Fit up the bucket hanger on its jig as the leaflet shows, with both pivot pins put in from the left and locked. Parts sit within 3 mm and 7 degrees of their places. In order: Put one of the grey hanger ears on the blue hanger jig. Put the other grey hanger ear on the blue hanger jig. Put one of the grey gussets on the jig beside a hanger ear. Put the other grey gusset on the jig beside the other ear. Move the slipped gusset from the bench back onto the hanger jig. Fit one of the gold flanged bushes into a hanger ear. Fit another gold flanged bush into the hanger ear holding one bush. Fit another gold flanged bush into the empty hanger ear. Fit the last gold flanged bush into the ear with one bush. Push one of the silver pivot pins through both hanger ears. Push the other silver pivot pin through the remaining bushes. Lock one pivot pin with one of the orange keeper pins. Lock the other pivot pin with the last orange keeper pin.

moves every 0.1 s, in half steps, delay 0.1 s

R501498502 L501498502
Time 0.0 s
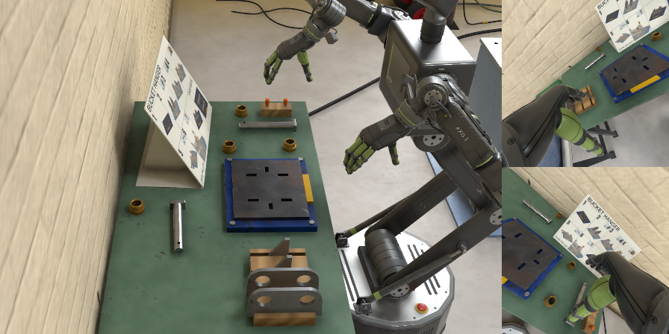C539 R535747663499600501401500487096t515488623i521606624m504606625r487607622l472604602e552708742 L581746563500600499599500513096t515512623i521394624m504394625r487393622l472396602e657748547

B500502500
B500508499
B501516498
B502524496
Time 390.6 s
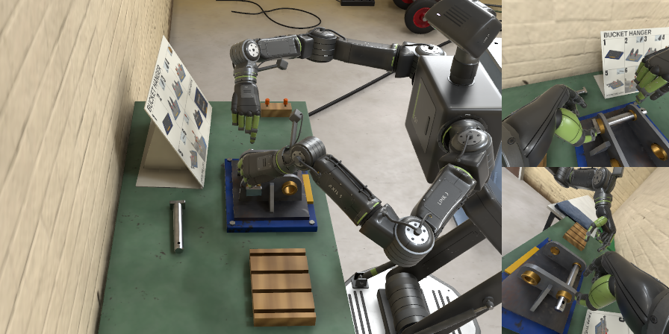C539 R509767620501599486507486401021t515521625i515573625m507543574r490540566l478539560e560739698 L512767579496582557600501505029t515484624i515423625m506457574r490460566l479461560e593756508

B530498556
L497500499502500499500 B532498559
Le502492496 B530498555
Re501492502 B523498544
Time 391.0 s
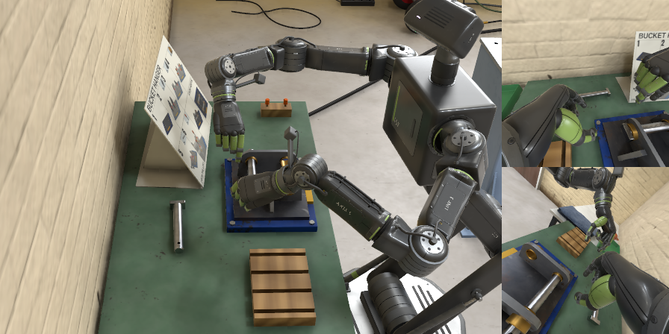C539 R497768597504599487523486404021t515521625i515573625m507543574r490540566l478539560e537739683 L507768557488582556598500522029t515484624i515423625m506457574r490460566l479461560e600756501

R510492505 B514498527
hold
hold
hold
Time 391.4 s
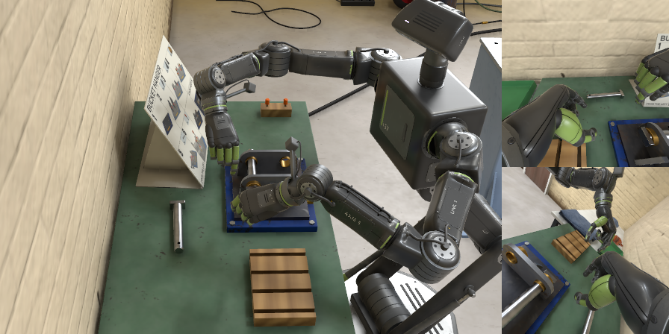C539 R495768587505599487530486406021t515521625i515573625m507543574r490540566l478539560e526738674 L508768548483582555596500528029t515484624i515423625m506457574r490460566l479461560e605756496

hold
hold
hold
hold
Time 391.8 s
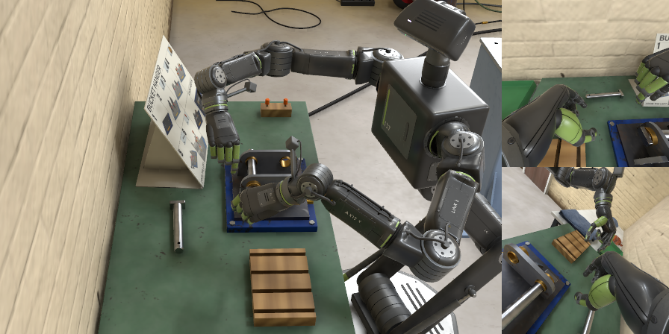C539 R495768587505599487530486405021t515521625i515573625m507543574r490540566l478539560e526738674 L507768548484582555596500528029t515484624i515423625m506457574r490460566l479461560e605756497

hold
hold
hold
R496504500499508498500t500496500i500504500
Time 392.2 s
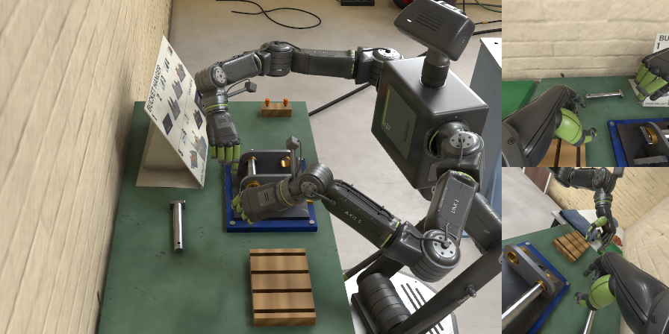C539 R496768587505599487530486406021t515521625i515573625m507543574r490540566l478539560e526738674 L508768548484582555596500528029t515484624i515423625m506457574r490460566l479461560e605756497

R489508498498518494500
R483514496496526491500
R481516496496532491500
R478518495496534491500
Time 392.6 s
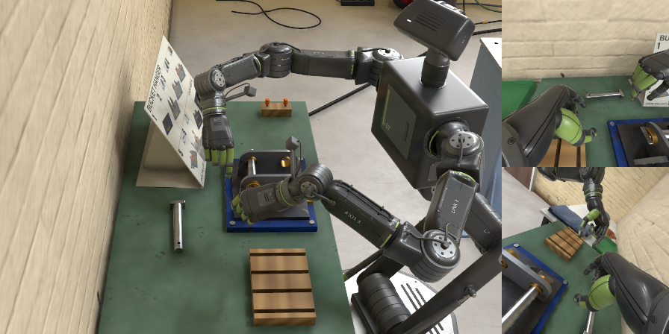C539 R493770586508598485514484402027t515518625i515576625m507543574r490540566l478539560e526740675 L508768548484582555596500528029t515484624i515423625m506457574r490460566l479461560e605756497

R478516495496532491500
R478516495497532488500
R478518495495534489500
R480518494496534491500e500500507 Le498502501
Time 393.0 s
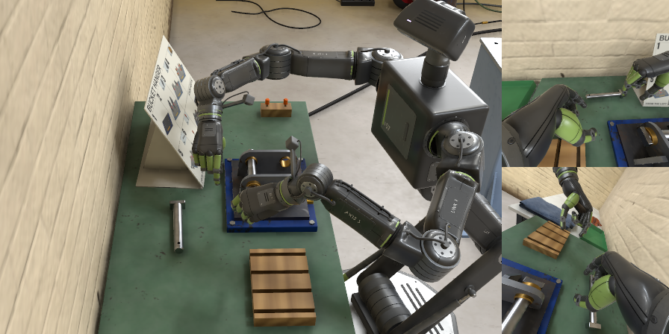C539 R487774584512597480488481403027t515518625i515576625m507543574r490540566l478539560e526742677 L508768548484582555596500528029t515484624i515423625m506457574r490460566l479461560e605756497

R480516494496534491500
R480514494496534491500
R480518494496532491500
R480516494496532491500
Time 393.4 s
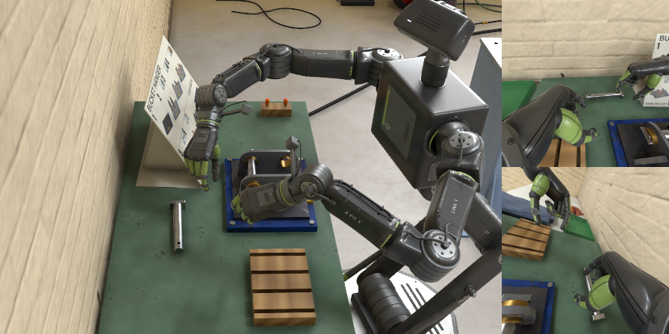C539 R482779582513596474462481410027t515518625i515576625m507543574r490540566l478539560e526742679 L508768548484582555596500528029t515484624i515423625m506457574r490460566l479461560e605756497

R480518494498534489500
R480516494496534491500
R480516494496534491500e499490491
R480516494496532491500e500486486
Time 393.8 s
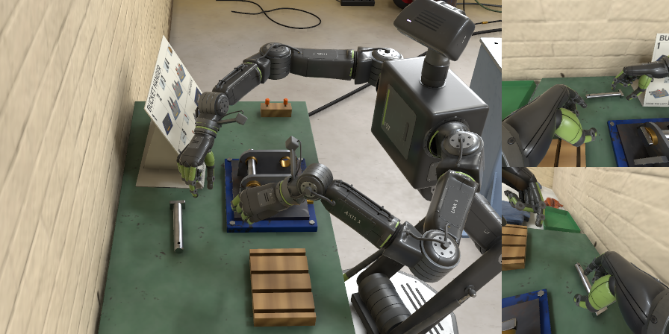C539 R477783580513594468439483423027t515518625i515577625m507543574r490540566l478539560e526742678 L508768548484582555596500528029t515484624i515423625m506457574r490460566l479461560e605756497

R478516492496532491500
R480520494497534488500
R480510494496534491500
R481518496496534491500
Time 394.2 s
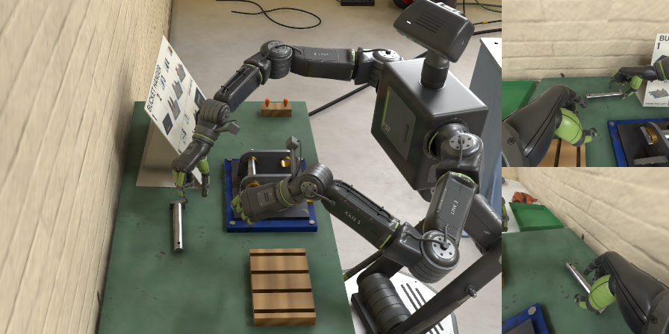C539 R472787578513592463420487441027t515518625i515577625m507543574r490540566l478539560e526739675 L508768548484582555596500528029t515484624i515423625m506457574r490460566l479461560e605756497

R480516494496534491500
R481516493498534489500
R481516493497534488500
R481518493495534489500
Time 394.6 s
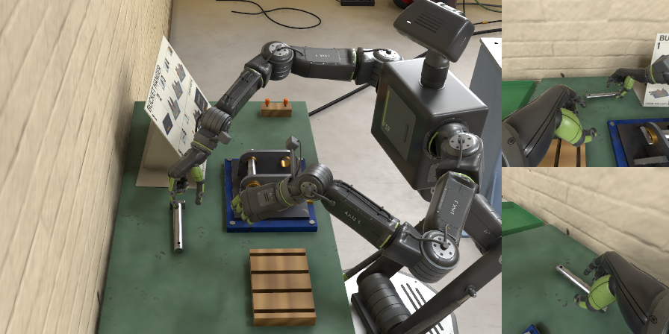C539 R467791576510590458407493463027t515518625i515577625m507543574r490540566l478539560e526737670 L508768548484582555596500528029t515484624i515423625m506457574r490460566l479461560e605756497

R480518494496532491500
R483514496497528492500e503498465
R489510498498522494500
R494502499500512496500
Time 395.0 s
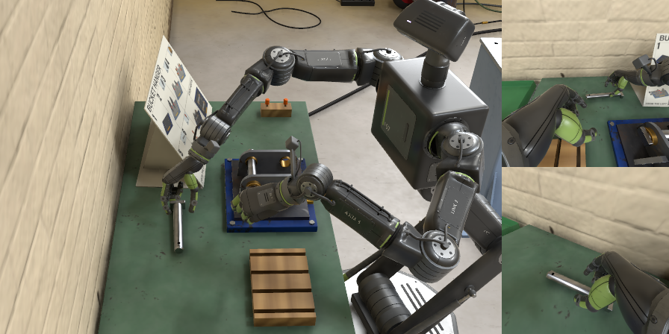C539 R463795574506588454401499485027t515518625i515577625m507543574r490540566l478539560e527737663 L507767548484582555596500528029t515484624i515423625m506457574r490460566l479461560e605756497

hold
hold
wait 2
R501506502
R500516500
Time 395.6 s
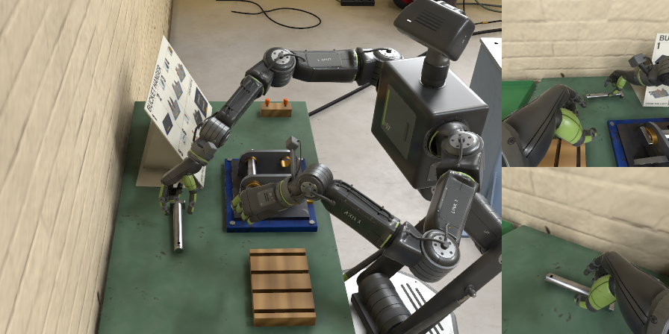C539 R462795574506588454401501489027t515518625i515577625m507543574r490540566l478539560e527737661 L508768548484582555596500528029t515484624i515423625m506457574r490460566l479461560e605756497

R500526500
R501532502
R502534503
R502530503499502503500
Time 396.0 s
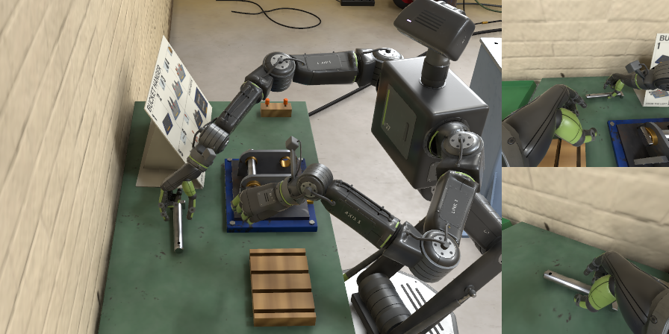C539 R462801574506588454401501489027t515518625i515577625m507543574r490540566l478539560e527741660 L508768548484582555596500528029t515484624i515423625m506457574r490460566l479461560e605756497

R504522502
R504512502500500500500
R501504502
hold
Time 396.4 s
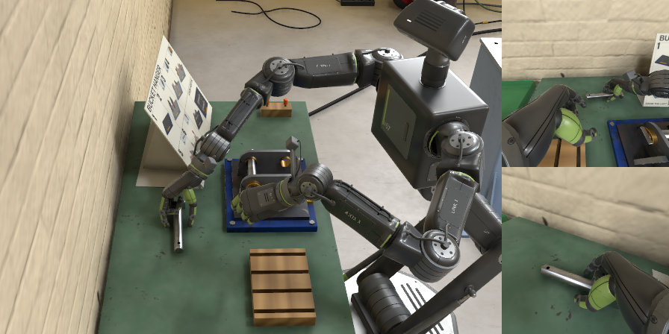C539 R462806574505588454401500489027t515517625i515577625m507543574r490540566l478539560e527744659 L508768548484582555596500528029t515484624i515423625m506457574r490460566l479461560e605756497

hold
Rt500507500i500496500
hold
Ri500496500
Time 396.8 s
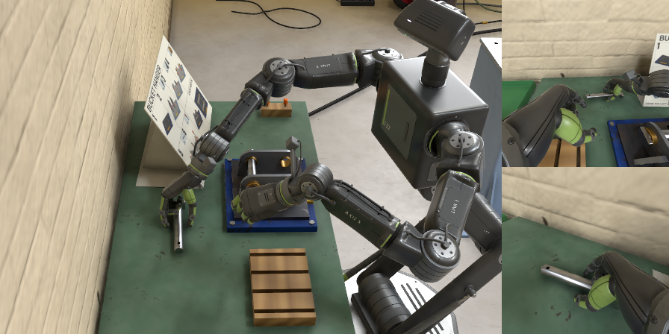C539 R462807574505588454401500489024t516520625i515575625m507543574r490540566l478539560e527744659 L508768548484582555596500528029t515484624i515423625m506457574r490460566l479461560e605756497

Rt499506499i500496500
Ri500496500
Rt499505500i500496500
Ri499496500
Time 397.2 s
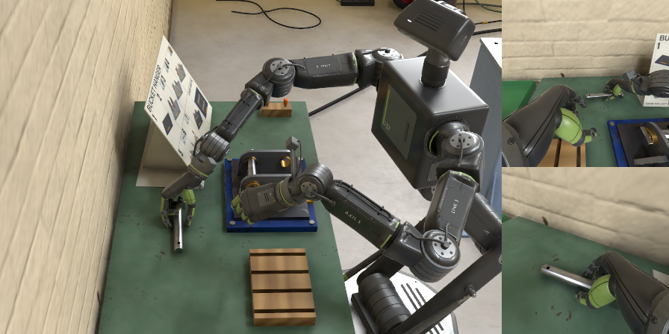C539 R462807573505588454401500489016t516526624i515570625m507543574r490540566l478539560e527744659 L508768548484582555596500528029t515484624i515423625m506457574r490460566l479461560e605756497

Rt499503500i499496500
Rt499505500i500495500
Rt499505500i500495500
R502500503t499500500i500495500
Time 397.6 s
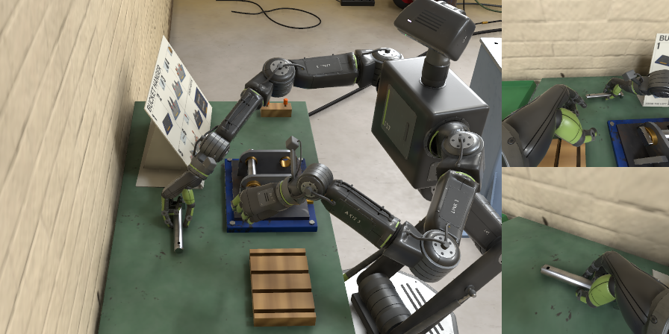C539 R462806573505588454401500489011t516528625i515566626m507543574r490540566l478539560e527744659 L508768548484582555596500528029t515484624i515423625m506457574r490460566l479461560e605756497

Rt500505499i501495499
Rt500513496i502488496m500500498r500500498l501501498
Rt501521493i503481493m500500497r500500497
Rt501522493i503480493m500500497l501500497
Rt501522493m500500497r500500497l501500497
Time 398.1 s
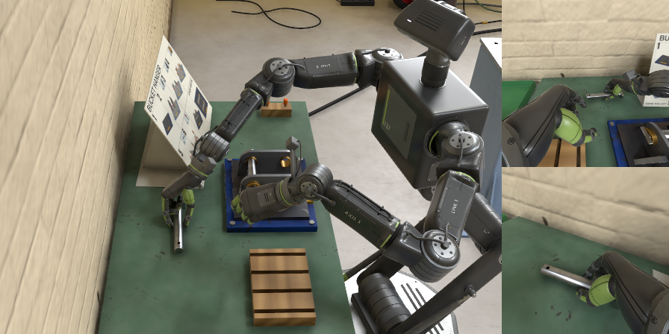C539 R462807574505588454401500489008t516530624i515564625m507543572r490540564l479540558e527744659 L508768548484582555596500528029t515484624i515423625m506457574r490460566l479461560e605756497

Rm500500497r500500497
Rm500500497r500500497l500500498
Ri504480493m500500497r500500497l500500498
R502496503
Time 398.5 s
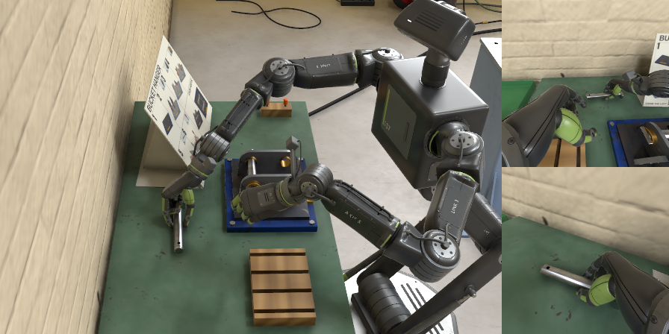C539 R462807574505588454401500489008t516530625i515564625m507543568r490540561l479539555e527744659 L508768548484582555596500528029t515484624i515423625m506457574r490460566l479461560e605756497

R502486503m500500497r500501497l500501498
R501470502
R501444502m500500497r500501498l500501498
R501420502e499458503
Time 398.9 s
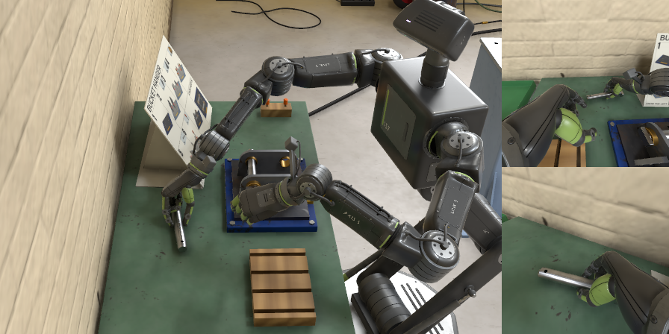C539 R462804574506589454401501489008t513531624i517564626m507543565r490541558l479540553e527743659 L507768548484582555596500528029t515484624i515423625m506457574r490460566l479461560e605756497

R502400503t506521493m500501498r500501499l500501499
R502392503
R502390503
R506396506t507521493m500501500r499501499
